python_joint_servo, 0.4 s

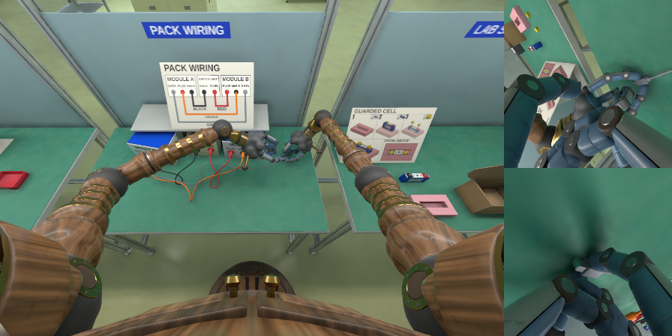R joints 31 50 -62 50 75 -88 -102, 754 -195 20, -19 51 -84, -30 79 54, 0, tips 0 34 114, 16 0 180, -1 -8 139, -15 0 180. L joints 41 55 -94 98 88 -47 -24, 646 -111 183, 3 -80 -59, -34 55 -76, 0, tips 0 -35 114, 25 0 179, -1 8 139, -25 0 179. Torso joints 496. Base. Head 0 56. Camera 110 -1 878, 55 0 -83, 0 -100 0
right.servo_j([0.542, 0.867, -1.074, 0.869, 1.308, -1.536, -1.781])
right.gripper.move(0.000)
right.move_thumb(0.000, 0.034, 0.114)
right.move_index(0.016, 0.000, 0.180)
right.move_middle(-0.001, -0.008, 0.139)
right.move_ring(-0.015, 0.000, 0.180)
left.servo_j([0.712, 0.962, -1.635, 1.713, 1.536, -0.819, -0.426])
left.gripper.move(0.000)
left.move_thumb(0.000, -0.035, 0.114)
left.move_index(0.025, 0.000, 0.179)
left.move_middle(-0.001, 0.008, 0.139)
left.move_ring(-0.025, 0.000, 0.179)
torso.move(0.496)
base.move(0.000, 0.000, 0.000)
head.move(0.001, 0.978)

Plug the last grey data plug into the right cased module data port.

right.servo_j([0.673, 0.819, -1.109, 1.116, 1.272, -1.524, -1.711])
right.move_thumb(0.000, 0.034, 0.121)
right.move_index(0.003, 0.000, 0.174)
right.move_middle(0.000, -0.016, 0.127)
right.move_ring(-0.003, 0.001, 0.173)
left.servo_j([0.713, 0.963, -1.634, 1.716, 1.535, -0.820, -0.422])
left.move_thumb(0.000, -0.035, 0.121)
left.move_index(0.025, -0.001, 0.179)
left.move_middle(0.000, 0.016, 0.127)
torso.move(0.495)
